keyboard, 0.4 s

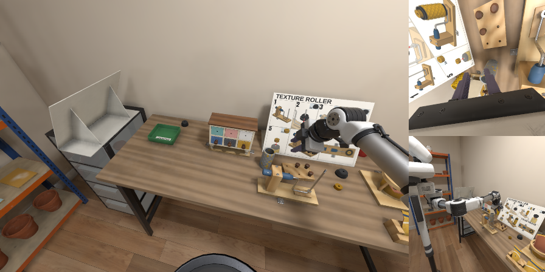R 362 447 465, -10 88 46, -20 44 -88, 33. Base. Camera 611, 0 65 76, 100 0 0

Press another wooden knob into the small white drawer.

> d63 f55 s5 k14 e16 j14
